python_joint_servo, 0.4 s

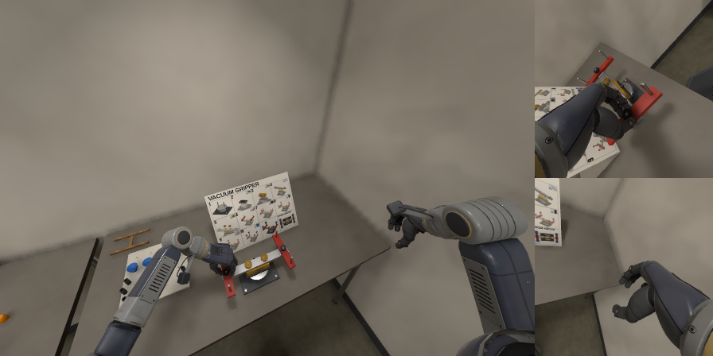R joints 82 51 -54 123 42 -105 27, 395 -391 368, 0 0 -100, 92 -39 0, 44, tips 15 18 124, 24 76 125, 6 76 125, -10 40 66, -22 39 59. L joints 48 29 -63 82 61 -83 -72, 446 129 122, 1 0 -100, -8 100 0, 13, tips 22 -33 123, 24 -65 126, 5 -57 124, -10 -43 56, -22 -42 51. Torso joints 780. Base. Camera 123 -6 804, 79 -5 -61, -7 -100 0
right.servo_j([1.437, 0.888, -0.937, 2.149, 0.740, -1.838, 0.474])
right.gripper.move(0.044)
right.move_thumb(0.015, 0.018, 0.124)
right.move_index(0.024, 0.076, 0.125)
right.move_middle(0.006, 0.076, 0.125)
right.move_ring(-0.010, 0.040, 0.066)
right.move_little(-0.022, 0.039, 0.059)
left.servo_j([0.839, 0.511, -1.098, 1.429, 1.058, -1.443, -1.251])
left.gripper.move(0.013)
left.move_thumb(0.022, -0.033, 0.123)
left.move_index(0.024, -0.065, 0.126)
left.move_middle(0.005, -0.057, 0.124)
left.move_ring(-0.010, -0.043, 0.056)
left.move_little(-0.022, -0.042, 0.051)
torso.move(0.780)
base.move(0.000, 0.000, 0.000)

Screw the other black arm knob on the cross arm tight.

right.servo_j([1.444, 0.886, -0.933, 2.160, 0.745, -1.843, 0.473])
right.move_middle(0.006, 0.077, 0.125)
right.move_little(-0.021, 0.039, 0.059)
left.servo_j([0.716, 0.640, -1.100, 1.285, 1.203, -1.558, -1.502])
left.gripper.move(0.000)
left.move_thumb(0.008, -0.055, 0.114)
left.move_index(0.022, -0.049, 0.120)
left.move_middle(0.005, -0.052, 0.121)
left.move_little(-0.021, -0.041, 0.052)
